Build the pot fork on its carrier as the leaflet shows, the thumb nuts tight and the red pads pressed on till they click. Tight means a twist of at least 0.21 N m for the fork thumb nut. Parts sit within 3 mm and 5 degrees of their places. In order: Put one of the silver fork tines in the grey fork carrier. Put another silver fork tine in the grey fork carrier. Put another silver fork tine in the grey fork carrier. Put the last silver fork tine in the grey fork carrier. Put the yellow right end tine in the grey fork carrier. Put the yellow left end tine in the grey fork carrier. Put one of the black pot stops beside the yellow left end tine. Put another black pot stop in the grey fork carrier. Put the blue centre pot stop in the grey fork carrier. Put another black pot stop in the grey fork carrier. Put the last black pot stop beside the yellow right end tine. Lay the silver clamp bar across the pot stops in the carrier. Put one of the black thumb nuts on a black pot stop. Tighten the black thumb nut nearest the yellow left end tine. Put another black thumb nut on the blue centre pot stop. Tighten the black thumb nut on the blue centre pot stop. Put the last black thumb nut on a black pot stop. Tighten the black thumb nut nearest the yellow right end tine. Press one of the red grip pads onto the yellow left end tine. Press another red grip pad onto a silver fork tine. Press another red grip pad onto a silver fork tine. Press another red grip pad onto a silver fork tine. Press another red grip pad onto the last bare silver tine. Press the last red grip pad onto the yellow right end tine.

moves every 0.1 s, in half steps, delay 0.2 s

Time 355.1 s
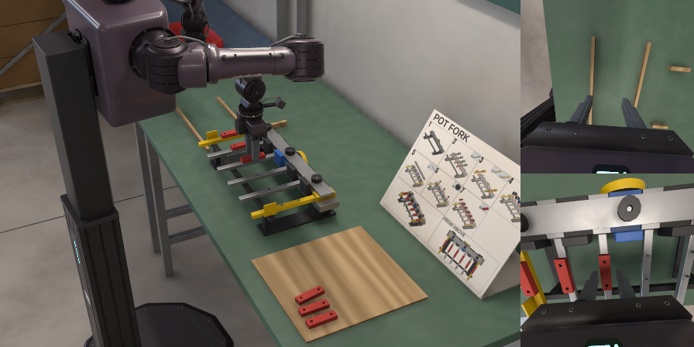C533 R491745654500600500542501409029e523648595 L443737752500600500590500543054e375640753

R526490407e503486402
R529498397500496500500e495492390
R529500393500496500500e485494387
R527500394500496500500e472496379
R528500396500496500500e461498380
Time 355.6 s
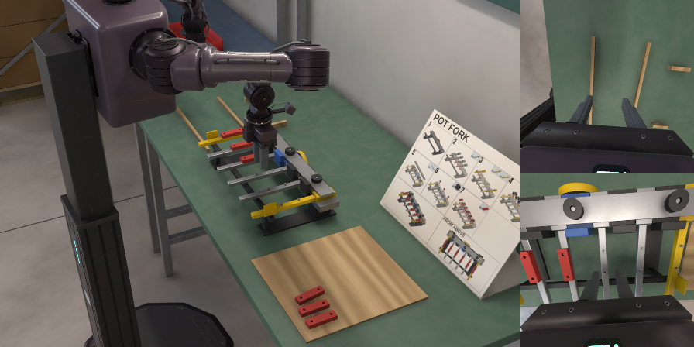C533 R498744630500600501545501411029e522644567 L444737752500600500590500543054e375640753

R528502396e447498383
R527500394500496500500
R529500393
R527500394499496498500
R527502397
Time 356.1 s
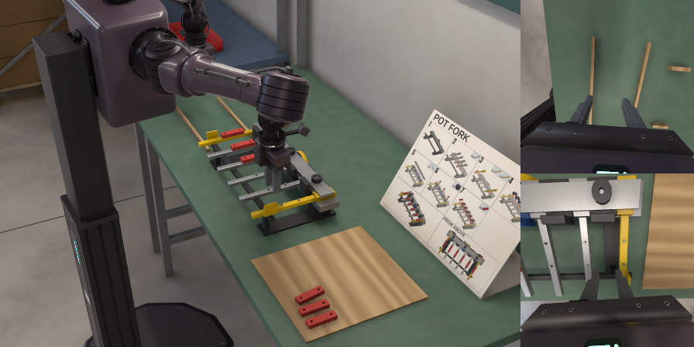C533 R506744601500600501548501412029e505645533 L444737752500600500590500543054e375640753

R528500396498496501500
R530500395498496501500
R528500396500496500500e417504457
R527500394499496498500
R527500394499496498500
